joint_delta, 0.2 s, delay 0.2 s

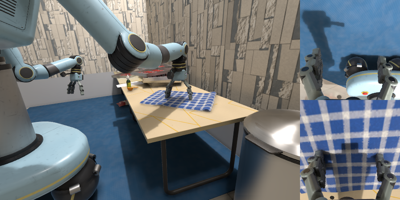R joints 36 33 80 33 -93 -4, 530 -472 338, 1 1 -100, -3 -100 -1, 98. L joints 32 0 93 0 -114 0, 465 241 319, -24 0 -97, 0 -100 0, 104. Torso joints 50. Camera -158 -704 582, 82 47 -32, 48 -88 -7

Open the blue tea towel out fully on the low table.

R550468444464502653499 L501500500500500500500
